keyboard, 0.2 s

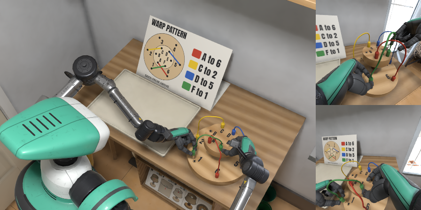R 198 1159 659, -54 74 40, 62 3 79, 15, tips 15 26 125, 15 68 126, 6 43 74, -10 40 66, -22 39 60. L 73 1247 696, 49 77 -41, -66 2 -75, 2, tips 15 -35 124, 16 -59 125, 7 -45 62, -10 -43 56, -22 -42 51. Base. Camera 1356, -4 80 59, 100 5 0

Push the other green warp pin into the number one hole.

R> d3 r7 s3 L> d2 f8 s2 i1 e1 x2
